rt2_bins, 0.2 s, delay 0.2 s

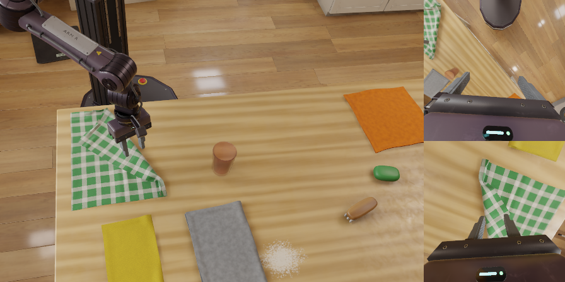R 464 -488 82, 13 -5 -99, -34 -94 1, 42. L 512 -33 430, 0 0 -100, 0 100 0, 110. Camera 960 -1003 1101, -26 53 -80, 83 55 10

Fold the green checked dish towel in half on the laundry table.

0 93 123 136 131 137 155 141 128 128 128 128 128 128 0
